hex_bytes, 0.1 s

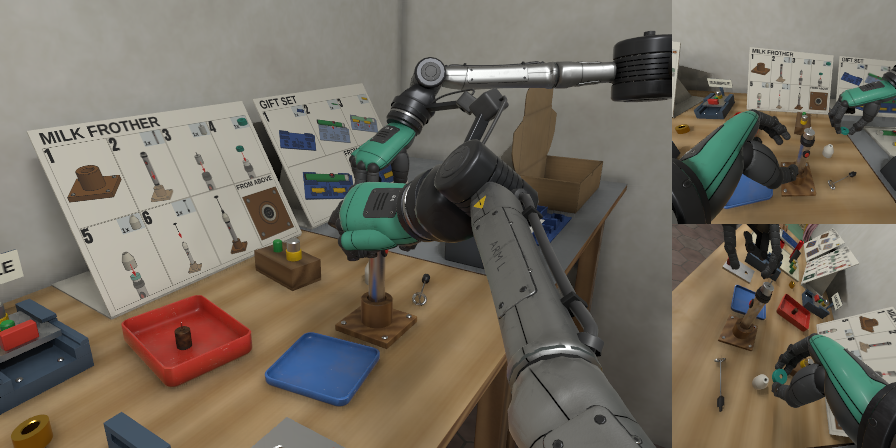R 67 260 774, -1 100 0, -80 0 -59, 17, tips 15 29 125, 24 61 125, 6 61 125, -10 43 56, -22 41 51. L 50 223 573, 13 70 70, 92 18 -35, 40, tips 15 -19 124, 24 -75 126, 6 -74 125, -10 -40 66, -21 -39 59. Base. Camera 383, -1 34 94, 100 2 0

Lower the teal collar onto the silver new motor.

80E80A7B17FE7FD82FF988008008008008008008008008008008008008008008007C580983583C89E7AD949800800800800800800800800800800800800800800800800800800
